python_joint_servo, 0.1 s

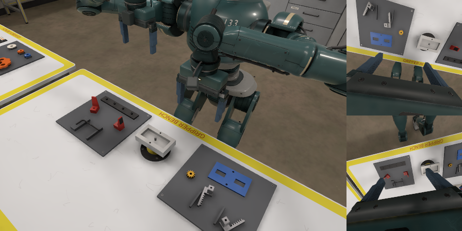R joints 100 43 -61 122 -62 115 -93, 313 -162 1109, 0 0 -100, 0 100 0, 110. L joints 109 39 -90 110 -71 96 -107, 397 128 1047, 0 0 -100, 0 -100 0, 110. Torso joints 355. Base. Camera 825 345 1459, -60 -42 -68, -59 80 3
right.servo_j([1.747, 0.755, -1.063, 2.134, -1.089, 2.010, -1.619])
right.gripper.move(0.110)
left.servo_j([1.910, 0.673, -1.562, 1.923, -1.244, 1.684, -1.870])
left.gripper.move(0.110)
torso.move(0.355)
base.move(0.000, 0.000, 0.000)

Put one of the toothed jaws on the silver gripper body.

left.servo_j([1.910, 0.674, -1.562, 1.922, -1.245, 1.683, -1.871])
left.gripper.move(0.070)
